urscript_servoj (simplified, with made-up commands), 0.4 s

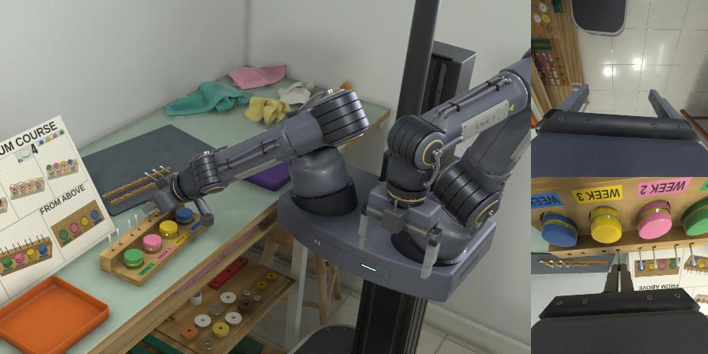R joints -49 73 -82 124 18 11 63, 393 -409 87, 12 -75 -66, 99 16 0, 4. L joints -13 8 1 100 -20 78 19, 396 205 264, 0 0 -100, 0 100 0, 110. Torso joints 504. Base. Camera 1292 570 977, -69 -50 -52, -61 79 5
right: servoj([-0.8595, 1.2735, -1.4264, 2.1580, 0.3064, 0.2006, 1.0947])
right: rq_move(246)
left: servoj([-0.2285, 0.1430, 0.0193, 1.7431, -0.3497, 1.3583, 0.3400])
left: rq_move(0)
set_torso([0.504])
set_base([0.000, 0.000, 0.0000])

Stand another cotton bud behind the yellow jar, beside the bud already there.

right: servoj([-0.8612, 1.2745, -1.4280, 2.1550, 0.3064, 0.2054, 1.0951])
right: rq_move(211)
set_base([0.000, 0.000, 0.0001])
